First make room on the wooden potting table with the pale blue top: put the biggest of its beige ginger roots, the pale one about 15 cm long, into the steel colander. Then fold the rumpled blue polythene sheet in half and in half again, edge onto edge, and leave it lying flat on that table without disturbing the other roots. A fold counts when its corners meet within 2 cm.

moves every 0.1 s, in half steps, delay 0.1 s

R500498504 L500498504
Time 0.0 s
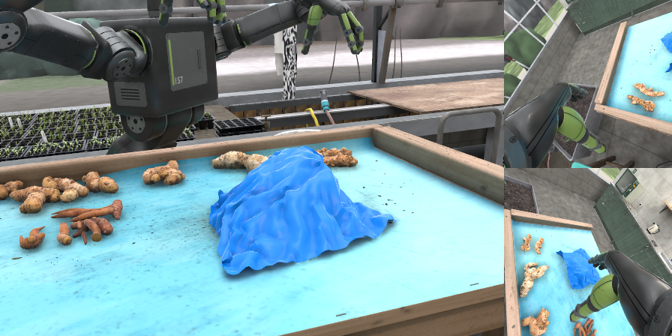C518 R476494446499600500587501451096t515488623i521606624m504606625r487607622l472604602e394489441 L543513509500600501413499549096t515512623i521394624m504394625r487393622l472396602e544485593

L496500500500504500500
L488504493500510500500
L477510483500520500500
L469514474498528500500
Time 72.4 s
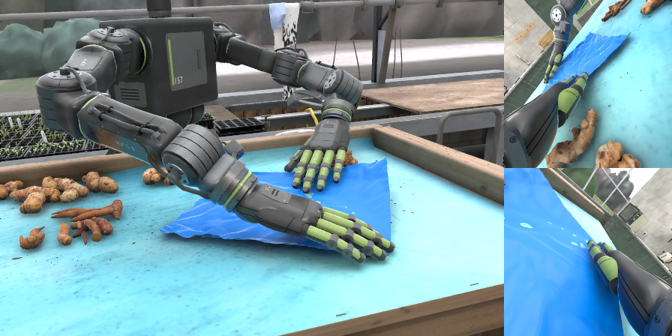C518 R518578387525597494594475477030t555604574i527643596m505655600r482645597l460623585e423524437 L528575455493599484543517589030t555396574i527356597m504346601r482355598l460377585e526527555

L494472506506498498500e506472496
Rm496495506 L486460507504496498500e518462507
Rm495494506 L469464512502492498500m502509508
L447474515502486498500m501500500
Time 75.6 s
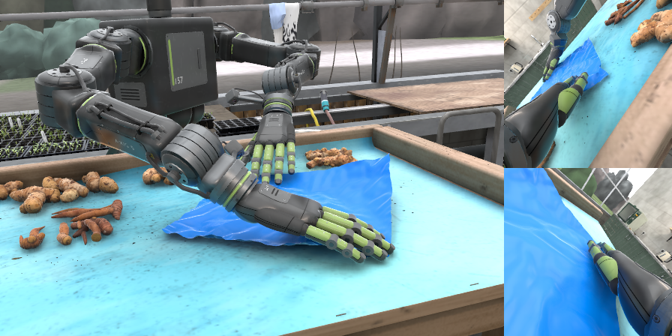C518 R518578386525597494594474476030t555604574i527643596m504653602r482645597l460623585e423523437 L504574462497599487518514597029t555396574i526358599m504346602r482357599l460377585e534523564

R498466506 L500510502
R504450508502500504500
R515442515502500506500m500503497
R527442524502500508500m500506494
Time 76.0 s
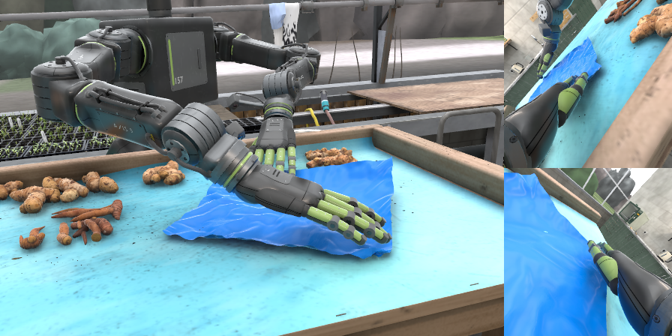C518 R518570387522597495594477476026t555604574i527643596m505647609r482645597l460623585e422519436 L504575462498599486518515597030t555396574i526358598m504345601r482357599l460377585e534525565

R542438537503502512500
R551434545505502516500m499503497
R557432549505502516500e562454508 Le496500496
R555434549505504516500
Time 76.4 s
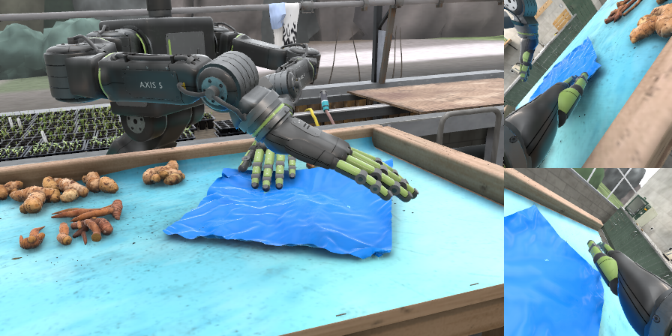C518 R527557395513599497596487474030t555604574i527643596m504653602r482645597l460623585e429512436 L504575462498599485518515597030t555396574i526358598m504345601r482357599l460377585e534525565

R551438545505502516500
R544448539505502514500
R530462528503502510500
R517476519
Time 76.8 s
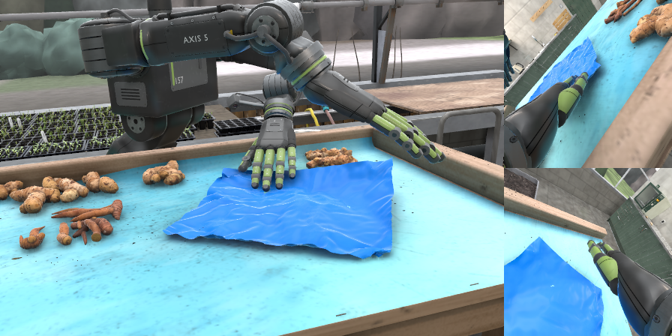C518 R537546404501600500596499472030t555604574i527643596m504654602r482645597l460623585e442504440 L504575462497599485518515597030t555396574i526358598m504345601r482357599l460377585e534525565

R507488510500500502500
hold
hold
hold
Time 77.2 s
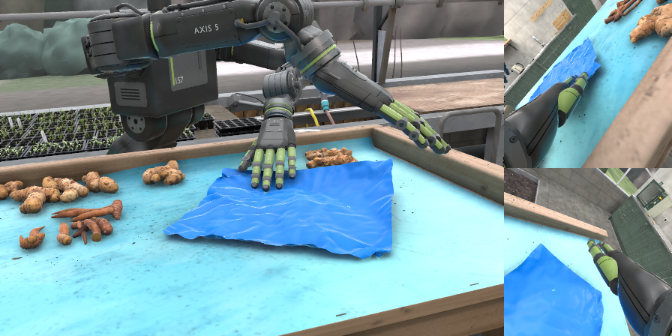C518 R538544405500600501596500472030t555604574i527643596m504654602r482645597l460623585e446502441 L504575462498599485518515597030t555396574i526358598m504345600r482357599l460377585e534525565

Rt503499501i499499502
Rt519481511i498491510m500493506r500498502l500500501
Rt521453530i496480519m500483514r502489511l502497504
R498496504t499426543i496473521m500469519r504477518l505494507
Rt455412538i497474516m500462515r504470519l508489512
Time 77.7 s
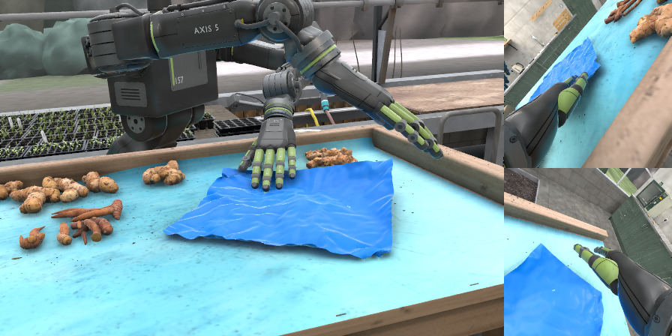C518 R538544405500600501596500472047t577573595i524629611m504640613r484638605l461621588e446502441 L504575462497599485518515597030t555396574i526358598m504345600r482357599l460377585e534525565

Rt442432520i498482509m500472508r503480511l509487512
Rt461459502r501485506
Rl503496503
Rt492494498l502497502
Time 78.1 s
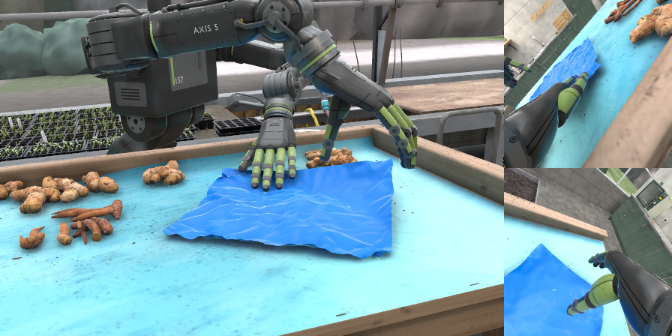C518 R538544405500600501596500472096t522491624i521607624m504607625r487609621l470607600e446502441 L504575462498599485518515597030t555396574i526358598m504345600r482357599l460377585e534525565

Rl501497502
Rl501496503
hold
Rl500501500
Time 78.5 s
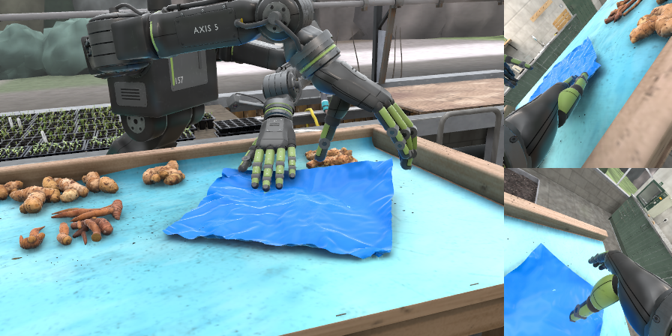C518 R538544405500600501596500472096t516488623i521606624m504607625r487607622l472604603e446502441 L504575462497599485518515597030t555396574i526358598m504345600r482357599l460377585e534525565

Rl500501499
hold
hold
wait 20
R502508502500500502500t500506501i500493501m500494500r500495500l499499501
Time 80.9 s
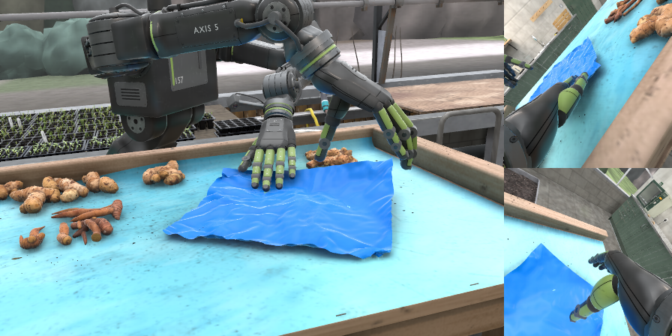C518 R538544405500600501596500472096t515488623i521606624m504607625r487607622l473601604e446502441 L504575462497599485518515597030t555396574i526358598m504345600r482357599l460377585e534525565

R504522502502500504500
R508540504504500506500m500495500r500496500
R508552502504502508500r500497500
R506552502502502508500
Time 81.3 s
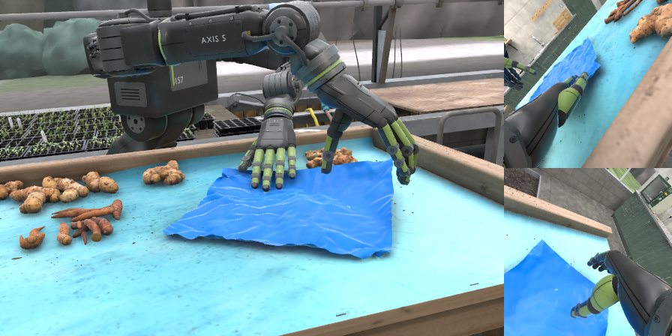C518 R540550405496600503596504472091t516494624i521599625m504600625r487601622l472600605e449504442 L504575462498599485518515597030t555396574i526358598m504345600r482357599l460377585e534525565

R502544502m500499500
R500538502
R498536504
R500528504e506510502 Le496502496
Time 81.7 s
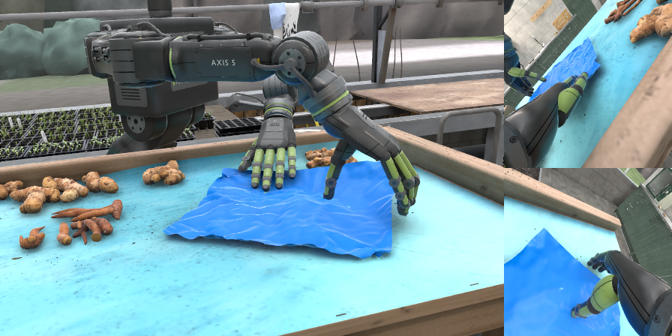C518 R540560405493600503595507471090t515494624i521599625m504599625r487600622l472600605e452509444 L504575462498599485518515597030t555396574i526358598m504345600r482357599l460377585e534525565

R500522504
R500510504
hold
hold
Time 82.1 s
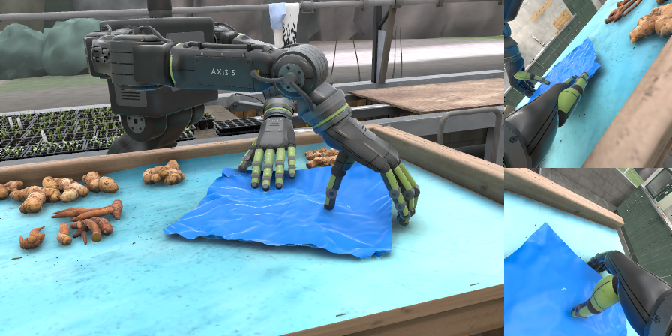C518 R540564405495600502596506471090t515494624i521599625m504598625r487600622l472600605e452510443 L504575462498599485518515597030t555396574i526358598m504345600r482357599l460377585e534525565

Rm500502501
R496506504
hold
hold
R494500504502500506500t500505500i500495500m500497501r500497500l500498501
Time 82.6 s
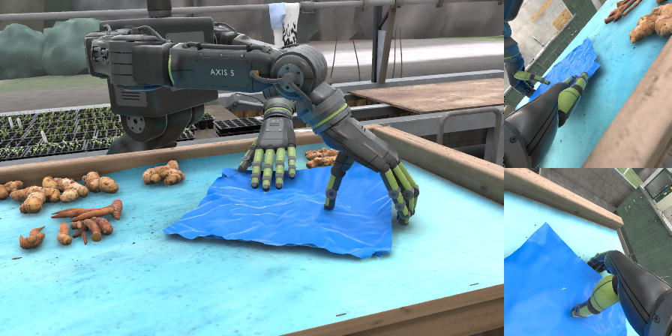C518 R540564405495600502596505471090t515494624i521599625m504598625r487600622l472600605e452510443 L504575462498599485518515597030t555396574i526358598m504345600r482357599l460377585e534525564

R490494505504500508500t500507500i500493500m500495500r500490500l501492504
R488494507503500510500t500506500i500494500m500495500r500496500
R486494507504500508500t499506500i500495500m500495500r500496500l500497501
R488494507502500508500m500494500r500497500l500498501
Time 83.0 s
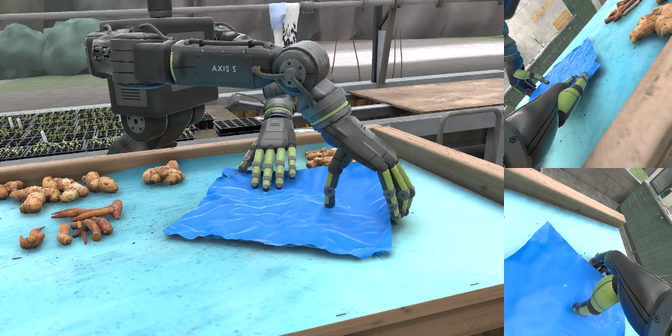C518 R539563405490599504595511471078t516501624i521592625m504595625r487593622l473593608e452509444 L504575462497599485518515597030t555396574i526358598m504345600r482357599l460377585e534525565

R488492507502500508500m500499500r500493500l500496501
R488490507502500506500t500508500i500495500m500498500r500494500l500494501 L500500504
R488488507502500504500t500501500i500500501m500498500r500501500l500501500
R488488507502500504500i500501500r500503500
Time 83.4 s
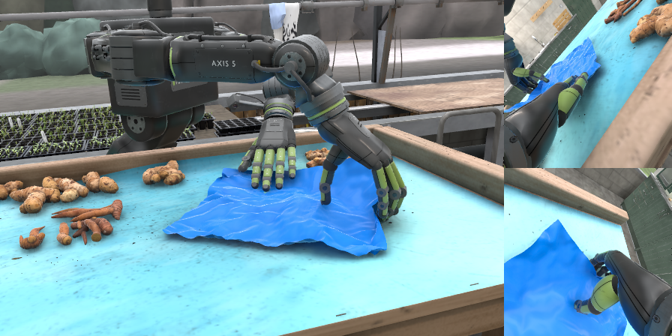C518 R536562406485599505595515471067t515508624i521587625m504592625r487587622l472588609e452508444 L504575462497599485518515597030t555396574i526358598m504345600r482357599l460377585e534525565

R490488505502500504500i500502500
R494492506t500498500
hold
hold
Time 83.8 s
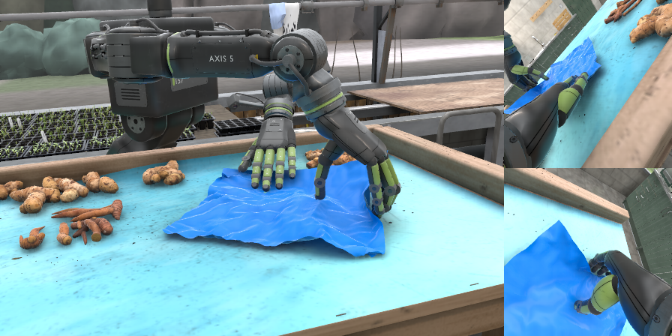C518 R534561407483598506594518471070t515505624i521589625m504590625r487590622l472592608e451507443 L504575462497599485518515597030t555396574i526358598m504345600r482357599l460377585e534525565

R498496502
hold
hold
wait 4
R500486504t500513500i500488500m500488500r500488500l500488501
